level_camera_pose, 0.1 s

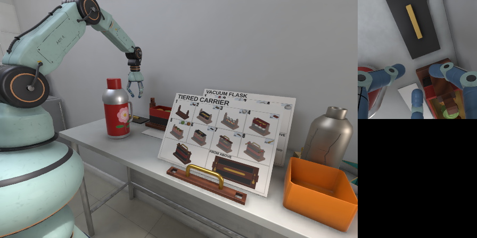R -262 197 1044, 3 100 5, 99 -3 15, 39, tips 0 -28 146, 24 14 146, -24 14 146. Base. Camera 1238, 1 32 95, 100 -3 0
R435549511503600505599497515039t500500500i500500500m500500500 B500500500

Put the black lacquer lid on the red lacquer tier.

R431554516502600503591497542040i501500500m499500500
